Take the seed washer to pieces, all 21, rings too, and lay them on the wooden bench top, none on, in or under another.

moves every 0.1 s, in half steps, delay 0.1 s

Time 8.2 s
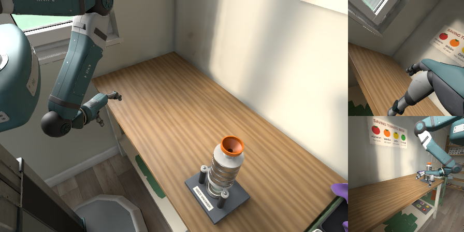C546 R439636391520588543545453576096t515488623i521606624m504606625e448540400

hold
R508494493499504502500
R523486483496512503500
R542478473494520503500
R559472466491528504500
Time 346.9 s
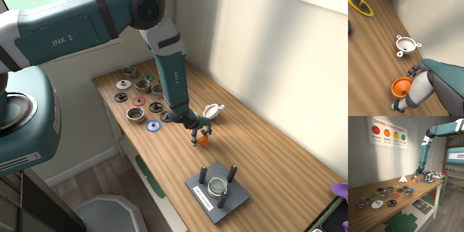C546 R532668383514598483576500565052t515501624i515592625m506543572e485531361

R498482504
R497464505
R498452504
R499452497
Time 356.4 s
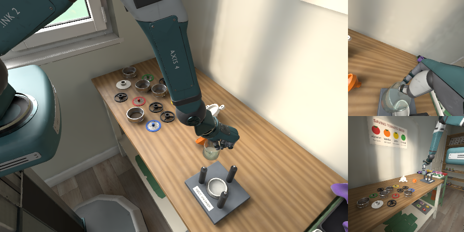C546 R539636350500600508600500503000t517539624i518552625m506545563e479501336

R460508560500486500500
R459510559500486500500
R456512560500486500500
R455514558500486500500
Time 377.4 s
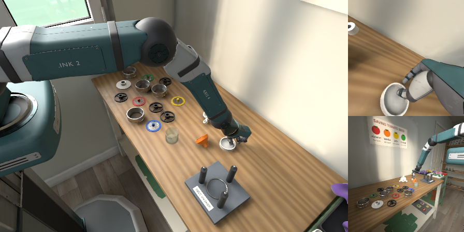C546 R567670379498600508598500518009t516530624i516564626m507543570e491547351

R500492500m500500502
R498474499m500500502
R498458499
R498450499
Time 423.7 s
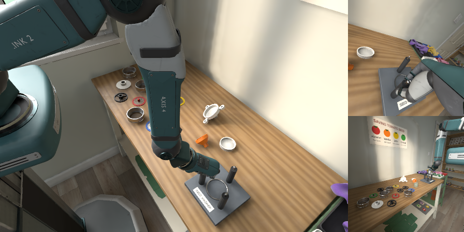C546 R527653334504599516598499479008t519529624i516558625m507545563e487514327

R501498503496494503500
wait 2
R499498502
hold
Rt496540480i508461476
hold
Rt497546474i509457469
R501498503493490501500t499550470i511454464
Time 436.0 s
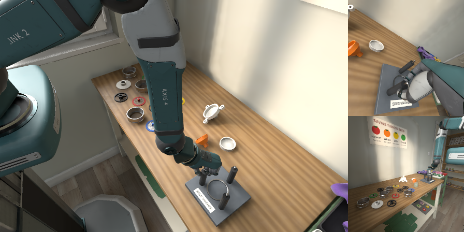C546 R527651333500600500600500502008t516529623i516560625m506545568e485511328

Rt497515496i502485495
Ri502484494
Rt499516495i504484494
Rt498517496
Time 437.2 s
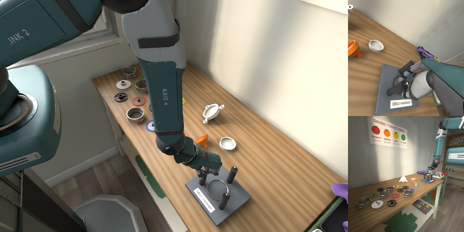C546 R528651333500600500600500502003t501533624i530558625m506545569e485511328

Rt510492500i489506500
Rt514494500i486505500
Rt512498500i491501500
Rt507506499i497494499m500500501
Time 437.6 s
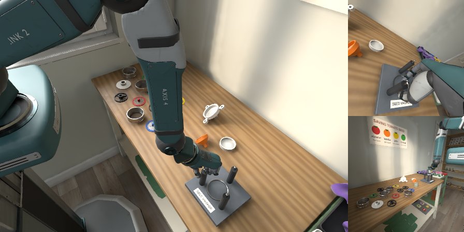C546 R527651333500600500600500502014t512526624i517564625m506545569e485511328

Rt503514497i501486497
Rt501517496i502484496
Rt497515496i502485495
Ri502485495
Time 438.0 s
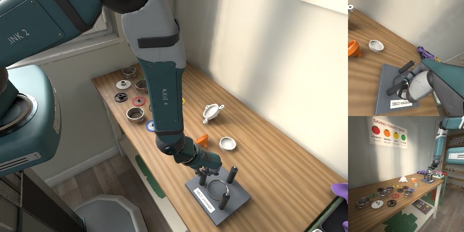C546 R527651333500600500600500502008t516529624i516560626m506545570e485511328

Rt497515496i503484494
Rt497516496
Rt498517496i504484494
Rt498518496
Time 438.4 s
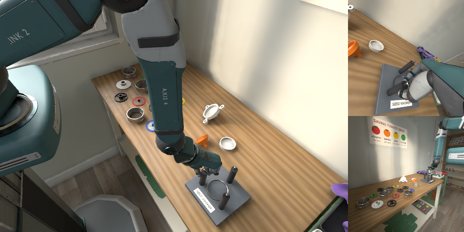C546 R528651333500600500600500502007t513530624i518560626m506545570e485511328

Rt499518496i502483494
Rt501518496i500482494
hold
Rt496501500i503497500
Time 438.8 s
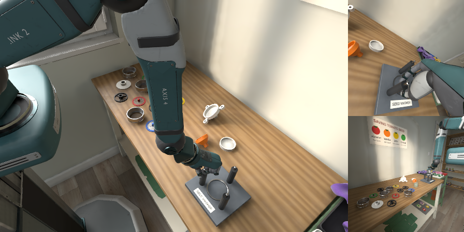C546 R528651333500600500600500502002t506534624i526557626m506545570e485511328

Rt495498500i504500499
Rt495497500i503501499
Rt500495500i498504499
Rt508492500i492506500
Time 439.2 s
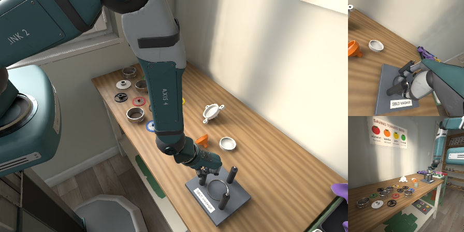C546 R528651333500600500600500502004t501533624i530558625m506545570e485511328

Rt514493500i487506500
Rt513495500i488504500
Rt508502499i494497499
Rt503511498i499489498
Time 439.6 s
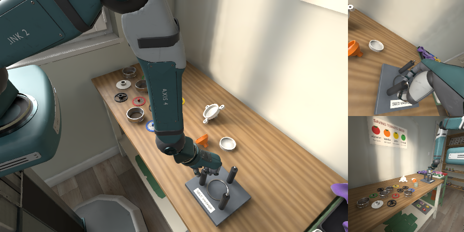C546 R527651333500600500600500502014t515525624i516564625m506545570e485511328

Rt501517497i502484497
Rt497515497i502484496
hold
Rt498515496
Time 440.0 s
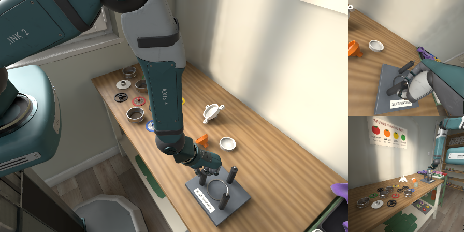C546 R527651333500600500600500502008t515529624i516560626m506545570e485511328

Rt498515495i503485494
Rt498516495i504485494
hold
Rt499517496
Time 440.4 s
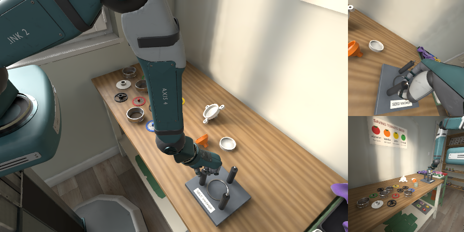C546 R528651333500600500600500502008t513530624i518560625m506545570e485511328

Rt500517496i502484494
Rt500517496
Rt497501500i502499500
Rt497497500i501502500
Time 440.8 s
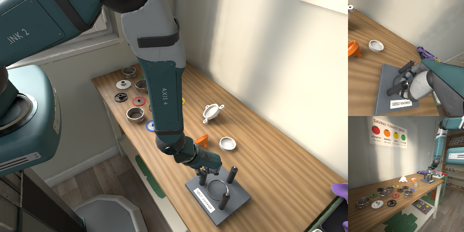C546 R528651333500600500600500502005t509532624i523559625m506545570e485511328

Rt497496500i502503500
Rt499496500i500503500
Rt504496500i496503500
Rt508497500i492503500
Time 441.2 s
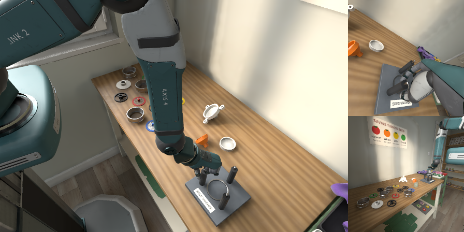C546 R527651333500600500600500502011t506527624i524563626m506545570e485511328

Rt509498500i492502500
Rt506501499i495498499
Rt503508498i499491498
Rt502515497i502485496
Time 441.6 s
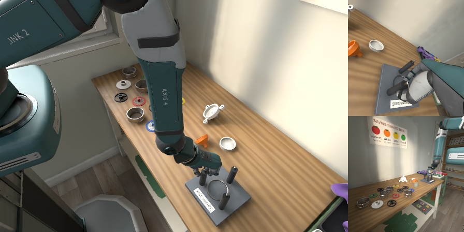C546 R527651333500600500600500502013t516526624i515564625m506545570e485511328

Rt501517497i503484496
Rt498514497i503485496
Rt497514496
Ri502485495
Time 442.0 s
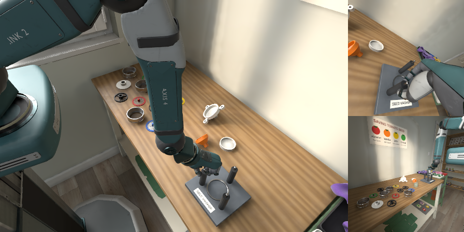C546 R527651333500600500600500502008t515530624i517560626m506545570e485511328

Rt499514496
hold
Rt500515496i502485494
hold
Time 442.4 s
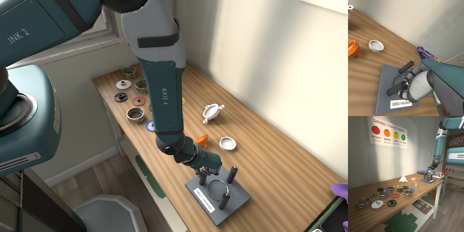C546 R528651333500600500600500502007t512530624i517560626m506545570e485511328

hold
hold
Rt501498500i501502500
Rt500495500i502505500
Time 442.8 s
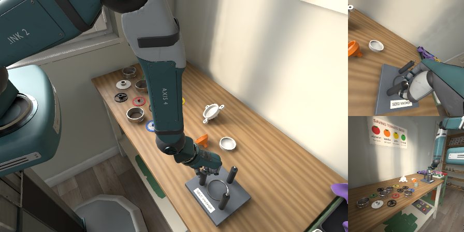C546 R528651333500600500600500502007t511530624i517560625m506545570e485511328

Ri501504500
Rt502496500i499503500
Rt504498500i497501500
Rt505499500i497501500
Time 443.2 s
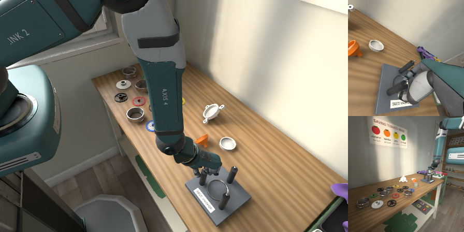C546 R527651333500600500600500502015t513525624i517565625m506545570e485511328

Rt504501500i498499500
Rt502506499i500494499
Rt500513498i501487498
Rt500517497i502483496
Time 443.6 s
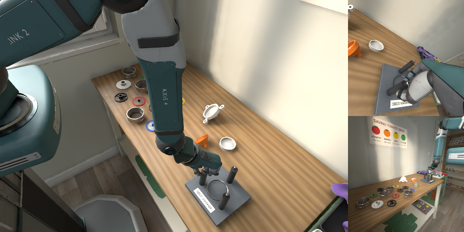C546 R527651333500600500600500502011t517527623i516562625m506545570e485511328

Rt497515497i502485496
hold
Ri503485495
Rt499514496
